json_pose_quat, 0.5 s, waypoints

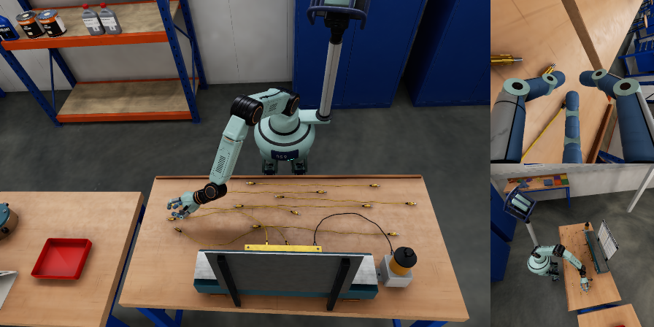R 473 -500 76, 4 -85 -53, -85 -30 43, 21, tips 0 -19 147, 16 9 146, -16 9 147. Base. Camera 1204 -18 1310, -62 -11 -78, -6 99 -10
{"arm": {"position": [0.473, -0.500, 0.076], "rotation": [0.414, 0.768, -0.420, 0.251], "gripper": 0.021, "thumb": [0.000, -0.019, 0.147], "index": [0.016, 0.009, 0.146], "middle": [-0.016, 0.009, 0.147]}, "base": [0.000, 0.000, 0.000]}

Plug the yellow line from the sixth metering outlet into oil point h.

{"arm": {"position": [0.484, -0.523, 0.027], "rotation": [0.407, 0.772, -0.419, 0.252], "thumb": [0.000, -0.018, 0.147], "middle": [-0.015, 0.009, 0.147]}}
